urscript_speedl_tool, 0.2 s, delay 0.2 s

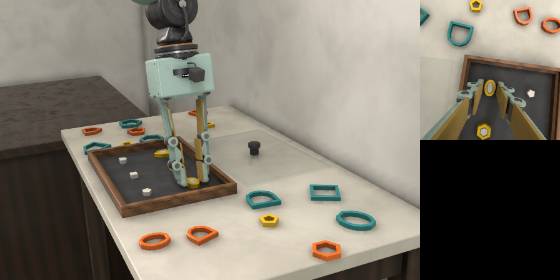R -53 424 1022, 8 98 -19, -92 0 -40, 34. Camera 459, -1 33 94, 100 3 0

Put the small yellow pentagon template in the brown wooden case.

speedl(in_tool([0.073, -0.019, -0.094, 0.00, -0.04, 0.04]), a=5)
rq_move(196)
